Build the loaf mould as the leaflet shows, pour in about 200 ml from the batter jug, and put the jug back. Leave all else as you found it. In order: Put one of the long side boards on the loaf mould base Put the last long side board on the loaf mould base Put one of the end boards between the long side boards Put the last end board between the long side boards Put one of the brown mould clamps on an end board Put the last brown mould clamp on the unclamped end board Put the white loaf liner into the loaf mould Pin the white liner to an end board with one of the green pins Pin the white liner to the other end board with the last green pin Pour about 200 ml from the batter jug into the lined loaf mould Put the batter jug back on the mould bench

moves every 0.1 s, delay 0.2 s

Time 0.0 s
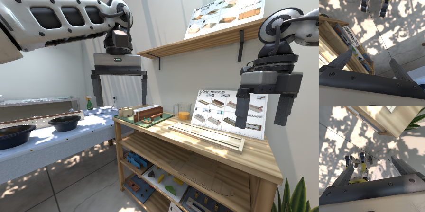C511 R565525314500600500599500516110e605491257 L474514324500600500401500484110e435492273 E491511

hold
B500500506
B500500521
L499500500 B500500536
B500500542
R499500500 B500500535
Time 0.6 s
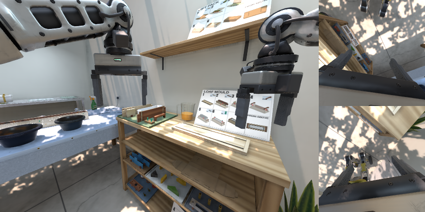C511 R565525314500600500599500516110e605491257 L474513324500600500401500484110e435492273 E491511

B500500518
R501500500 B503500504
B510500498
B520500499
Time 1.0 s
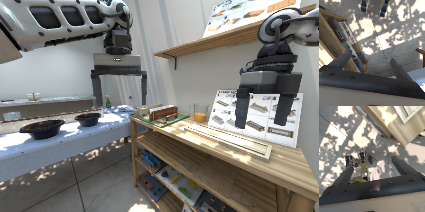C511 R565525314500600500599500516110e605491257 L474513324500600500401500484110e435492273 E491511

B528500500
B536500500
B543500500
B550500500
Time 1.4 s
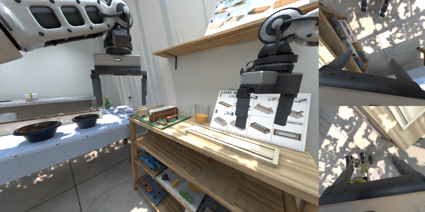C511 R565525314500600500599500516110e605491255 L474513324500600500401500484110e435492271 E491511

B555500500
B560500499
B563500499
B566500500
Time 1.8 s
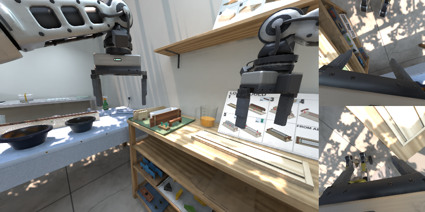C511 R565525314500600500599500516110e605491254 L474513324500600500401500484110e436492270 E491511

B568500500
B569500500
B568500499
B566500499
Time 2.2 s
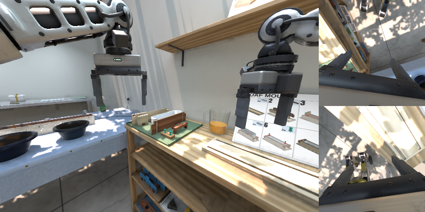C511 R565525314500600500599500516110e606491253 L474513324500600500401500484110e436492269 E491511

B563500500
B559500500
B554500500
B549500500
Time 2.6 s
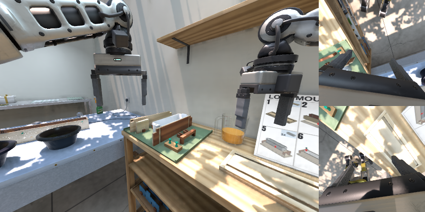C511 R565525314500600500599500516110e605491257 L474514324500600500401500484110e435492273 E491511

B542500500
B535500499
B527500499
B519500500
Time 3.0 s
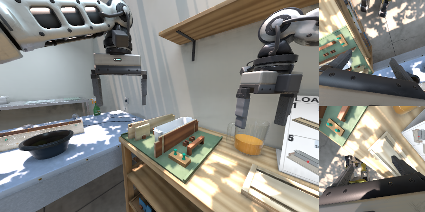C511 R565525314500600500599500516110e605491255 L474514324500600500401500484110e435492271 E491511

B510500500
hold
hold
hold
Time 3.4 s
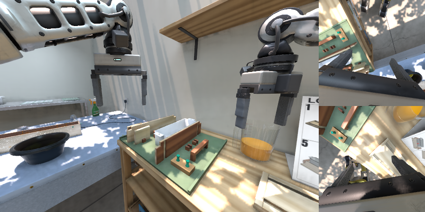C511 R565525314500600500599500516110e605491257 L474514324500600500401500484110e435492273 E491511

hold
hold
R500498500 L500498500
R500493500e500493500 L500493500e500493500
R500488500e500487500 L500488500e499487500
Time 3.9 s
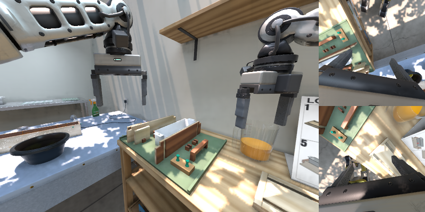C511 R565525314500600500599500516110e605491257 L474513324500600500401500484110e435492273 E491511

R500484500e501483500 L500484500e499483500
R500480500e500481500 L500480500e501481500
R500476500e499478500 L500476500e503479500
R500475500e498478500 L500475500e503478500
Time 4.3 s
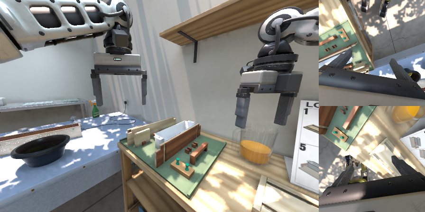C511 R565525314500600500599500516110e605491257 L474513324500600500401500484110e435492273 E491511

R500477500e499478500 L500477500e503478499
R500479500e499480500 L500479500e502479499
R500481500e500481500 L500481500e500481500
R500483500e501481500 L500483500e498482501
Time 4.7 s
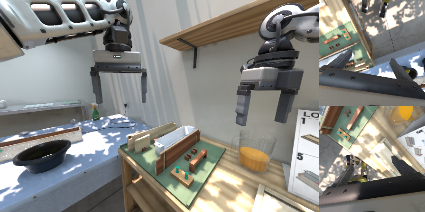C511 R565523314500600500599500516110e604490257 L474512324500600500401500484110e436491273 E491511

R500482500e500481500 L500481500e499481501
R500481500e500480500 L500481500e500481501
R500479500e500480500 L500480500e501480500
R500480500e500480500 L500481500e500480500
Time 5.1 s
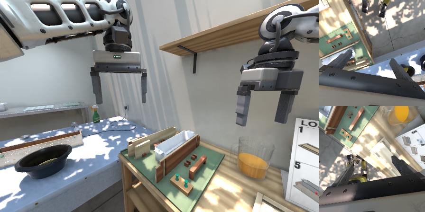C511 R565524314500600500599500516110e604489257 L474512324500600500401500484110e436490273 E491511

R500480500e500480500 L501480500e501480500
R500481500e500481500 L500481500e500481501
R499482500e501481501 L500482500e499481501
R499480500e500480500 L500480500e500479500
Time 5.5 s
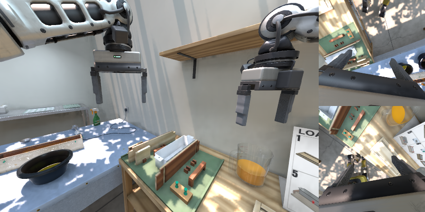C511 R565523314500600500599500516110e604489257 L474512324500600500401500484110e437490273 E491511

R500479500e500479500 L500479500e501479500
R501480500e500480500 L500480500e500480500
R500481500e500480500 L500480500e500480500
R500481500e500480500 L500481500e499481501
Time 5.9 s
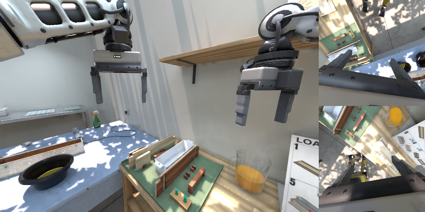C511 R565523314500600500599500516110e604490257 L474512324500600500401500484110e436491273 E491511

R500481500e501480500 L500481500e499481501
R500480500e501480500 L500480500e500480500
R500482500e501481500 L500481500e499480500
R500486500e502482500 L500486500e496481500
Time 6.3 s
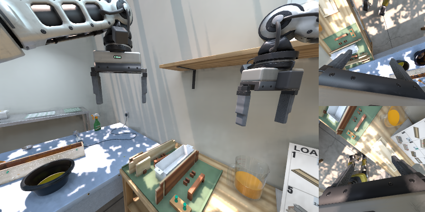C511 R565523314500600500599500516110e604489257 L474512324500600500401500484110e436490273 E491511

R500491500e502488500 L500491500e496487500
Le498495500
R500499500
hold
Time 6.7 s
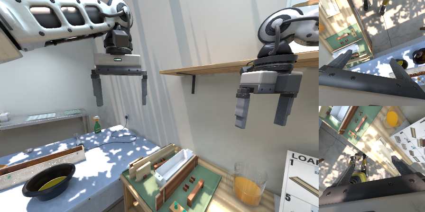C511 R565525314500600500599500516110e605491257 L474514324500600500401500484110e435492273 E491511

hold
R500499500 L500499500
hold
B500500497
B500500491
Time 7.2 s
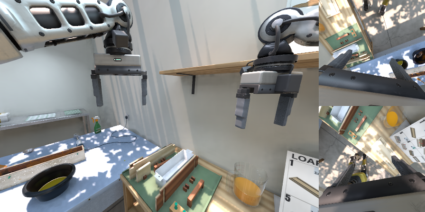C511 R565525314500600500599500516110e605491257 L474513324500600500401500484110e435492273 E491511

B500500484
B500500477
R501500500 B500500471
B500500464
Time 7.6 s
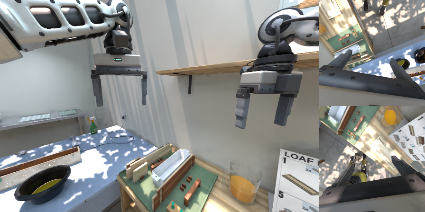C511 R565525314500600500599500516110e605491258 L474513324500600500401500484110e435492272 E491511

L501500500 B500500457
R501500499 B500500451
B500500446
B500500441
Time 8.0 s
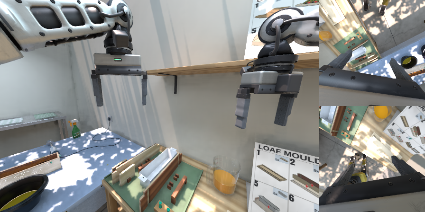C511 R565525314500600500599500516110e605491257 L474513324500600500401500484110e435492273 E491511

B500500436
B500500431
L501499500 B500500428
B500500425
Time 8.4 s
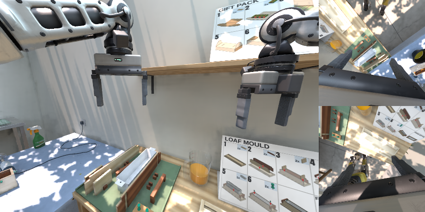C511 R565525313500600500599500516110e604491260 L474514324500600500401500484110e434492271 E491511

B500500422
L500500500 B500500420
B500500418
B500500418
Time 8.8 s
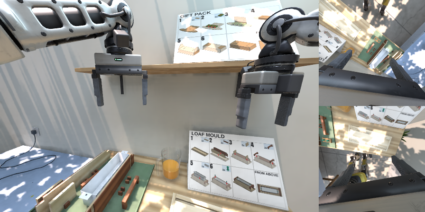C511 R565525313500600500599500516110e604491260 L474513324500600500401500484110e434492271 E491511

B500500418
B500500418
B500500419
B500500421
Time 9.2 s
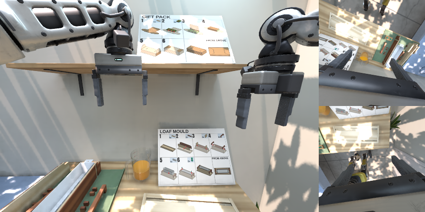C511 R565525313500600500599500516110e604491260 L474513324500600500401500484110e434492271 E491511

B500500424
B500500427
B500500430
B500500433
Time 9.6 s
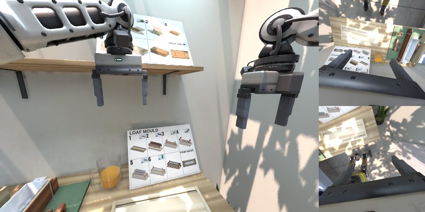C511 R565525313499600500599500516110e604491260 L474513324500600500401500484110e434492271 E491511

B500500438
B500500443
B500500449
L499500500 B500500455
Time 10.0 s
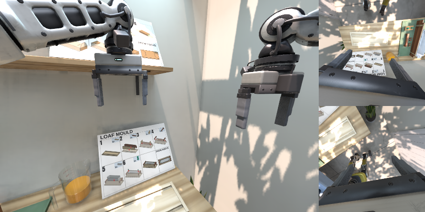C511 R565525313499600500599500516110e604491259 L474513324500600500401500484110e434492272 E491511

B500500461
B500500467
B500500474
B500500481
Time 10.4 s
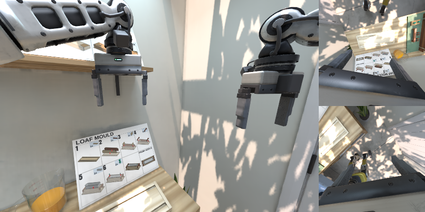C511 R565525313500600500599500516110e605491258 L474513324500600500401500484110e435492272 E491511

R499499501 L499500500 B500500488
hold
R499500500 L499500500
hold
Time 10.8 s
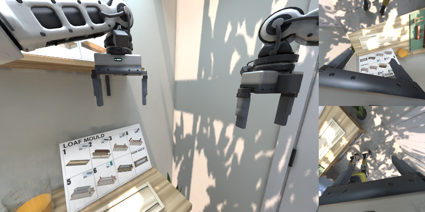C511 R565525314500600500599500516110e605491257 L474513324500600500401500484110e435492273 E491511

hold
hold
E507506
E529527
E562558
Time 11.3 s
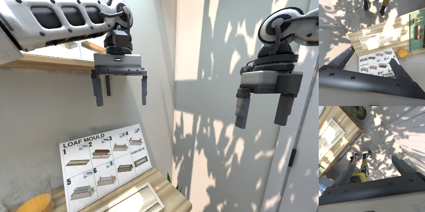C511 R565525313500600500599500516110e605491257 L474513324500600500401500484110e435492273 E491511

E593588
E611605
E612605
E593587
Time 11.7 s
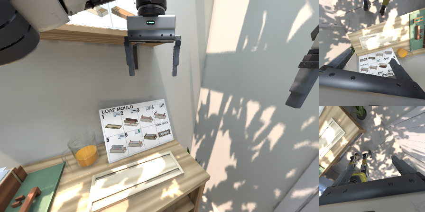C526 R587519293500600500599500488110e609485228 L502507328500600500401500512110e451486290 E507526

E560556
hold
hold
hold
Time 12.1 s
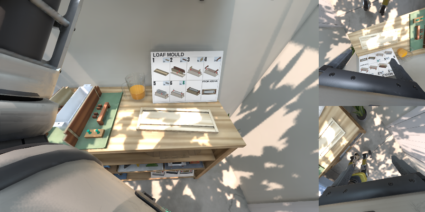C546 R605511259500600500588500452110e602477190 L540499324500600500412500548110e478478307 E529547

hold
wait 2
R489506505502498499500 L494504500500495500460e489497502
R477513511504496498500 L487508500500490500460e479494503
R466518515506495497500 L484509500500489500460e477495504
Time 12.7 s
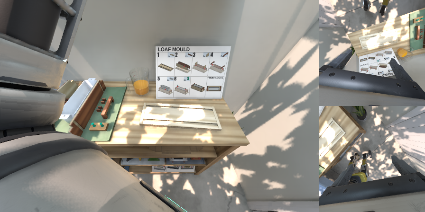C548 R606510257500600500586500450110e601476188 L542499323500600500413500550110e480477308 E530548

R460521518508493497500 L485508499500489500460
R458522520509492497500 L486509499500489500460
R457523520509492497500 L486509499500489500460
R456525520509493497500e500496514 L485509500500489500489
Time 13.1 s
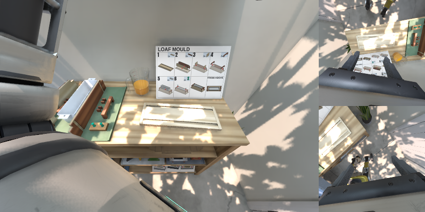C548 R592518263504600509590500457110e600475188 L536502323500600500407500536068e471475310 E530548

R456526520509493498500e501496520 L485509500500489500500
R457525520509492498500e501497525 L483511500499487500500
R456524519509492498500e503499531 L480512500499484500500
R455523518509492498500e502501537 L478513501500483500500
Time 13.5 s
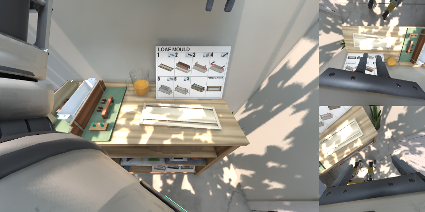C548 R573529272507597523595500468110e599473194 L530507323500600500402500519026e462475312 E530548

R457521517508492498500e499501540 L477514500500482500500
R465516514507494499500e500504538 L476515499500482500500
R474511511505496500500e510517539 L476515499500482500500
R487505507503498500500e512518527 L477515500500482500500
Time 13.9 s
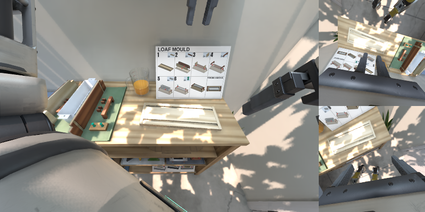C548 R554539280508593535598499479110e599472210 L520513323500600500400500493026e451476314 E530548

R497502503e506509510 L478515500500482500500
L476515499500481500500
L475515499500481500500
L476515500499482500500
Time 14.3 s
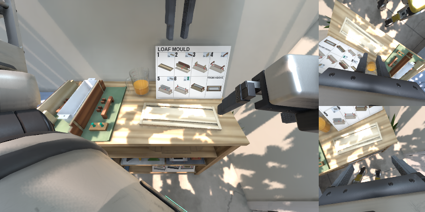C548 R547542283507591540598500483110e601477221 L510520322501600500406501466026e439478313 E530548

L476514500499482500500
L475514499500482501500
L475515499500482501500
L477516499500482500500
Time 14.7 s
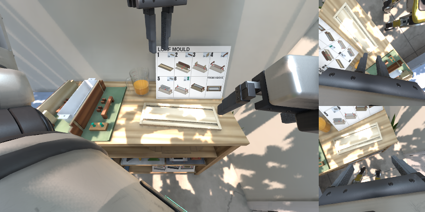C548 R547542283507591540599500483110e602477221 L500526322501600500418501443026e428482312 E530548

L478515500500482500500
L477515500500482500500e478520500
L476515500500481500500e478526502
L476515500500481500500e478525499
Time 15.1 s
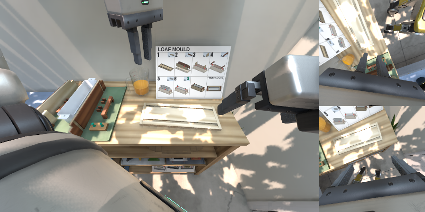C548 R547542283507591540599500483110e602477221 L488533322501600500440500420026e417487311 E530548

L476514499500482501500e479522496
L476514498500482501500e480526497
L477516499500482500500e481529496
L477516500500482500500
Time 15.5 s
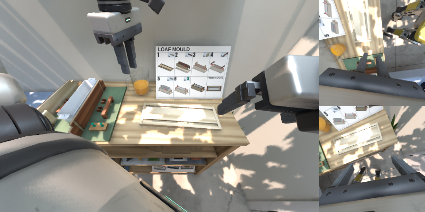C548 R547542283507591540599500483110e602477221 L478540322500600500465501406026e407498310 E530548

L476515500500481500500
R500499500 L477515499500481500500
L477515500499482501500
L476514500499482501500
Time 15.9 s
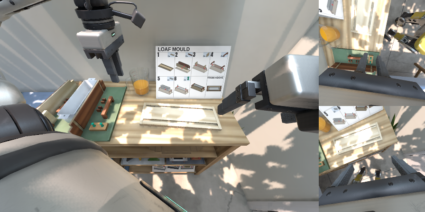C548 R547542283507591540599500483110e602477221 L467547322501600501493501400026e398511307 E530548

L476514500500482500500
L476515499501482500500
L476515499500482501500
L477514500500482501500e489526481
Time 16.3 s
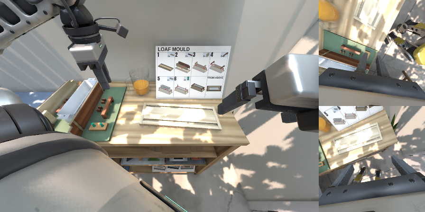C548 R547542283507591540599500483110e602477221 L457553322501600500521500402026e392525302 E530548

L477514500500482500500e491519478
L476514499500481500500e491515475
L476514498500481501500e491512474
L476515498500482501500e492511473
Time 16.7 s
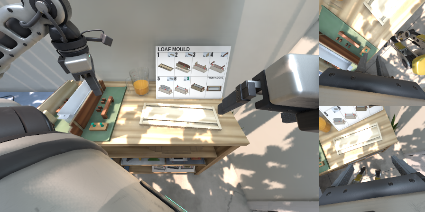C548 R547542283507591540599500483110e602477221 L446560321501600500547500412026e387537293 E530548

L477515499500482500500e492508472
L477515500500482500500e491503470
L477515500500482500500e493498471
L477515500500482500500e494494472
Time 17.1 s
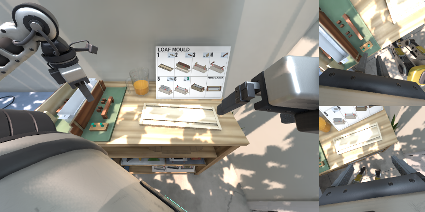C548 R547542283507591540599500483110e602477221 L436567321500600500571500429026e383542281 E530548

L477515500500482500500e495491473
L476515500500481500500e496488474
L476516500500481501500e496485475
L476515499500482501500e497485477
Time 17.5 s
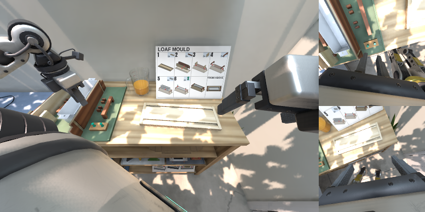C548 R547542283507591540599500483110e602477221 L425573321501600500588499452026e380540268 E530548

L476514499500482500500e499492480
L477516499500482500500e500500482
L478518499501483500500e502503486
L483518499501487500500e502503490
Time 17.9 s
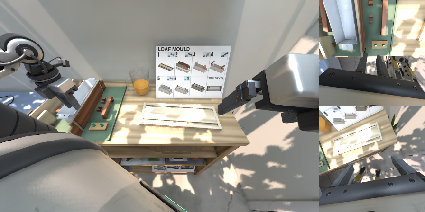C548 R547542283507591540599500483110e602477221 L414580321500600500598500479026e379534258 E530548

L488515499500491500500
L494509499
hold
hold
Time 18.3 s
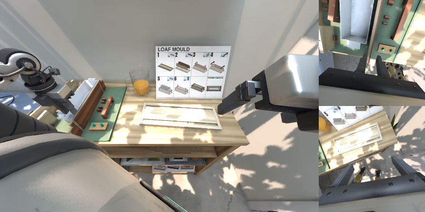C548 R547542283507591540599500483110e602477221 L407587320500600500600500499026e380535253 E530548

hold
L499511500500499501500
L498523499500499501496
L498526499e500502498
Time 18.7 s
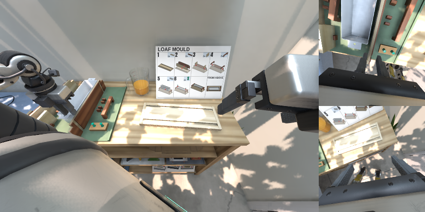C548 R547542283507591540599500483110e602477221 L406589320500600500600500500026e380535253 E530548

L500524498500500500491e501505501
L502519499
L503514500
L504509503
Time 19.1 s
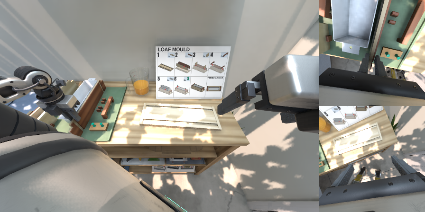C548 R547542283507591540599500483110e602477221 L406600319499600500600501501017e380536253 E530548

L504506507
L502503513
L501501517
L500500522
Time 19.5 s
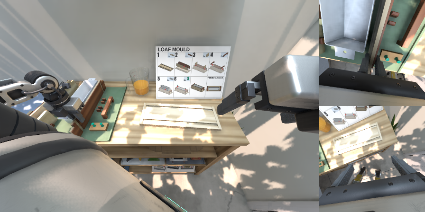C548 R547542283507591540599500483110e602477221 L407604322499600500600501501017e380536256 E530548

L500500528e501501527
L501500532e502502529
L501499533
L500499533
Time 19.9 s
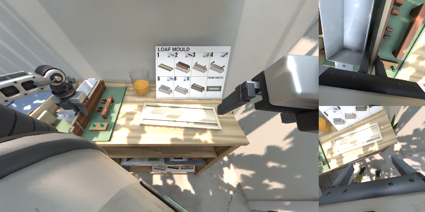C548 R547542283507591540599500483110e602477221 L407604331499600500600501501017e380536265 E530548

L500499532
L500499530
L500499525
L500500514
